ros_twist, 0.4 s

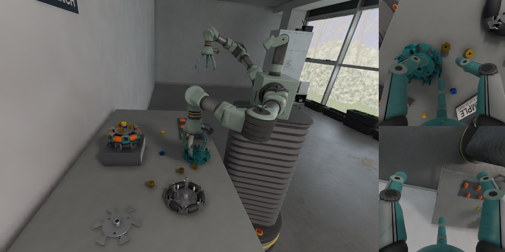R 450 -370 365, 0 0 -100, 0 100 0, 142, tips 0 -82 147, 71 41 147, -71 41 147. L 385 409 84, -4 5 -100, 4 100 5, 62, tips 0 39 147, 34 -19 147, -33 -19 147. Base. Camera 286 1110 513, 16 -90 -41, -98 -20 7

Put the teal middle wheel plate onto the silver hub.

right_twist: {linear: {x: 0.001, y: -0.001, z: 0.000}, angular: {x: 0.00, y: 0.00, z: 0.00}}
right_gripper: {position: 0.142}
right_thumb: {thumb_x: 0.000, thumb_y: 0.000, thumb_z: 0.000}
right_index: {index_x: 0.000, index_y: 0.000, index_z: 0.000}
right_middle: {middle_x: 0.000, middle_y: 0.000, middle_z: 0.000}
left_twist: {linear: {x: -0.023, y: -0.120, z: -0.042}, angular: {x: -0.08, y: -0.05, z: -0.57}}
left_gripper: {position: 0.063}
left_thumb: {thumb_x: 0.000, thumb_y: 0.000, thumb_z: 0.000}
left_index: {index_x: 0.000, index_y: 0.000, index_z: 0.000}
left_middle: {middle_x: 0.000, middle_y: 0.000, middle_z: 0.000}
cmd_vel: {linear: {x: 0.000, y: 0.000}, angular: {z: 0.000}}
